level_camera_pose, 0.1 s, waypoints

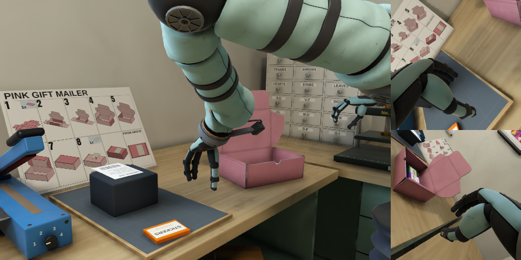R 485 158 1056, -38 90 22, -89 -42 17, 36, tips 13 15 105, 18 63 106, 4 63 105. L 18 233 687, 0 100 1, 57 1 -82, 65, tips 13 -1 105, 18 -78 105, 3 -78 106. Base. Camera 1118, 0 17 98, 100 -1 0
R621539514462590522411458517036t500500500i500500500m500500500 L504558422500600501557501418065t500500500i500500500m500500500 B500500500

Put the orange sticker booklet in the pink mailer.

R621540514462590522411458517036t500500501 L498560413500600500558500419065
